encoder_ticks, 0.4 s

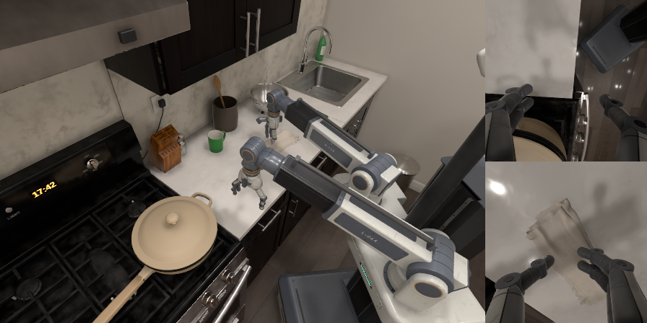R joints 58 96 108 -1 -96 27, 330 -618 75, -1 -1 -100, 9 -100 1, 34, tips 0 -26 145, 12 24 146, -12 25 146. L joints -37 104 160 0 -103 -7, 502 -175 156, 1 -2 -100, -71 70 -2, 100, tips 0 59 145, 12 -58 147, -12 -58 147. Torso joints 665. Camera 610 447 952, -9 -71 -69, -99 11 2
2703,3145,108,2038,957,2355,34,0,-26,145,12,24,146,-12,25,146,1625,3231,160,2052,879,1963,100,0,59,145,12,-58,147,-12,-58,147,665

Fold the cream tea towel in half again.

2647,3139,108,2041,963,2213,34,0,-26,145,12,24,146,-12,25,146,1625,3231,160,2052,879,1963,101,0,59,145,12,-58,147,-12,-59,147,665
